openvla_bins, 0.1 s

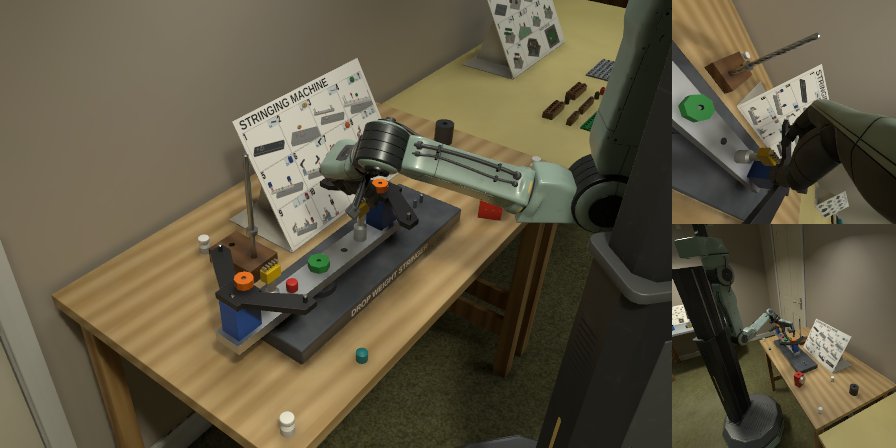R 44 -56 1266, 33 42 84, -75 -42 51, 22, tips 20 27 149, 20 85 150, 8 53 89, -14 48 79. Base. Camera 895, 1 -81 -59

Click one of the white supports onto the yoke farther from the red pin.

132 117 129 126 131 136 48 128 128 128 128 128 128 128 128 128 128 128 128 128 128 128
